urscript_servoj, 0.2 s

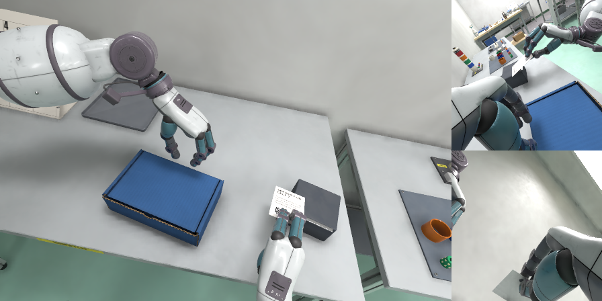R joints 56 63 -54 120 112 53 -63, 746 -264 139, 96 8 -28, 28 4 96, 0, tips 22 48 152, 29 63 154, 6 63 154. L joints 105 34 -70 89 95 -68 -26, 779 12 133, -6 -2 -100, -24 97 -1, 30, tips 21 -33 153, 29 -83 154, 6 -83 154. Torso joints 382. Base. Camera 454 -207 599, 63 23 -74, 46 -88 13
servoj([0.9817, 1.0995, -0.9363, 2.0968, 1.9561, 0.9168, -1.0939]) # right
rq_move(255) # right
set_thumb([0.022, 0.048, 0.152]) # right
set_index([0.029, 0.063, 0.154]) # right
set_middle([0.006, 0.063, 0.154]) # right
servoj([1.8315, 0.5940, -1.2147, 1.5499, 1.6628, -1.1878, -0.4467]) # left
rq_move(191) # left
set_thumb([0.021, -0.033, 0.153]) # left
set_index([0.029, -0.083, 0.154]) # left
set_middle([0.006, -0.083, 0.154]) # left
set_torso([0.382])
set_base([0.000, 0.000, 0.0000])

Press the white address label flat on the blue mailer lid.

servoj([0.9822, 1.0584, -0.9703, 2.1482, 1.9635, 0.9516, -1.1802]) # right
set_thumb([0.024, 0.068, 0.145]) # right
set_index([0.029, 0.050, 0.148]) # right
set_middle([0.006, 0.054, 0.150]) # right
servoj([1.8305, 0.5943, -1.2147, 1.5502, 1.6625, -1.1867, -0.4472]) # left
set_thumb([0.021, -0.032, 0.153]) # left
set_middle([0.006, -0.083, 0.153]) # left
set_base([0.000, 0.000, -0.0002])
